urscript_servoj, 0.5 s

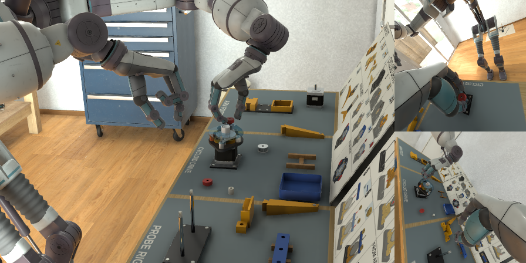R joints 85 85 -47 130 77 -52 3, 618 -333 254, 32 -7 -95, 73 65 19, 10, tips 21 36 153, 24 79 155, 9 55 93. L joints 121 33 -102 86 132 -82 -97, 683 58 117, 1 -2 -100, 79 61 -1, 28, tips 21 -34 153, 34 -82 154, 9 -82 154. Torso joints 442. Base. Camera 950 -1467 691, -21 90 -37, 98 22 -4
servoj([1.4754, 1.4872, -0.8240, 2.2684, 1.3452, -0.9132, 0.0573]) # right
rq_move(233) # right
set_thumb([0.021, 0.036, 0.153]) # right
set_index([0.024, 0.079, 0.155]) # right
set_middle([0.009, 0.055, 0.093]) # right
servoj([2.1151, 0.5695, -1.7825, 1.4978, 2.3095, -1.4230, -1.6844]) # left
rq_move(195) # left
set_thumb([0.021, -0.034, 0.153]) # left
set_index([0.034, -0.082, 0.154]) # left
set_middle([0.009, -0.082, 0.154]) # left
set_torso([0.442])
set_base([0.000, 0.000, 0.0000])

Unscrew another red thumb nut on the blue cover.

servoj([1.4763, 1.4873, -0.8231, 2.2683, 1.3468, -0.9122, 0.0568]) # right
set_thumb([0.021, 0.036, 0.154]) # right
set_index([0.024, 0.080, 0.155]) # right
servoj([2.1637, 0.3515, -1.8594, 1.4255, 2.0867, -1.8828, -2.5344]) # left
set_thumb([0.022, -0.033, 0.153]) # left
